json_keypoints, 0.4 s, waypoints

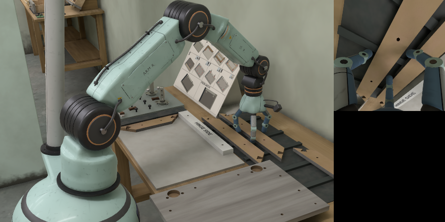R 558 140 15, 0 0 -100, -100 1 0, 85, tips 0 -51 147, 44 25 146, -43 25 146. Base. Camera -208 -932 699, 35 84 -41, 91 -41 -5
{"arm": {"points": [558.7, 140.2, 134.6, 611.1, 139.6, 14.5, 505.6, 141.0, 14.8], "thumb": [0.0, -51.3, 146.6], "index": [43.8, 25.3, 146.3], "middle": [-43.5, 25.3, 146.4]}, "base": [0.0, 0.0, 0.000]}

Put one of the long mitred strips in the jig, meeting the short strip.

{"arm": {"points": [558.7, 140.2, 129.0, 611.1, 139.6, 8.9, 505.7, 141.0, 9.1], "thumb": [0.0, -52.0, 146.5], "index": [44.0, 25.0, 146.3], "middle": [-43.7, 25.6, 146.4]}, "base": [-0.1, 0.1, 0.000]}
